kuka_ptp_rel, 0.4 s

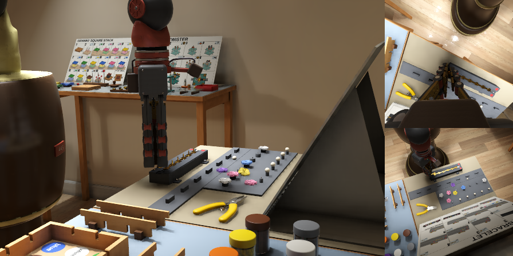R joints 27 18 40 95 0 27 143, 485 -228 54, -1 0 -100, -18 98 0, 6. Torso joints 255. Camera 636 -1063 287, -9 97 -21, 100 9 -2

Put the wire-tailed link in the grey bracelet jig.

PTP_REL {A1 -0.04, A2 0.73, A3 0.31, A4 -0.40, A5 -0.01, A6 -0.64, A7 0.05}
GRIP(0.0)
